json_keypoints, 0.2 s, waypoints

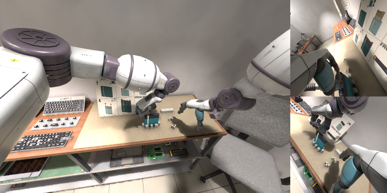R 491 -368 142, 0 0 -100, 97 23 0, 119, tips 21 -14 152, 30 130 154, 6 130 154. L 593 -128 132, 0 0 -100, 7 -100 0, 1, tips 25 -42 133, 27 -70 135, 9 -56 78. Camera 202 -23 589, 77 -21 -61, -26 -97 0
{"right": {"points": [490.8, -367.6, 262.0, 423.1, -383.8, 142.1, 558.3, -351.4, 141.9], "thumb": [21.3, -13.6, 151.9], "index": [29.9, 129.7, 153.6], "middle": [5.8, 130.2, 154.5]}, "left": {"points": [593.3, -128.0, 252.4, 593.8, -138.7, 132.5, 592.4, -118.0, 132.4], "thumb": [24.8, -41.5, 133.1], "index": [27.2, -69.8, 135.4], "middle": [8.7, -55.7, 78.1]}}

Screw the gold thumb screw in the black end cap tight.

{"right": {"points": [491.7, -367.6, 261.8, 423.9, -383.8, 141.9, 559.1, -351.4, 141.7], "thumb": [21.3, -13.4, 152.0], "index": [30.0, 129.5, 153.6], "middle": [5.7, 130.1, 154.5]}, "left": {"points": [593.0, -129.6, 251.8, 597.7, -139.7, 131.8, 588.3, -120.2, 131.8], "thumb": [24.9, -41.0, 132.7], "index": [27.2, -70.0, 135.8], "middle": [8.7, -55.7, 78.0]}}
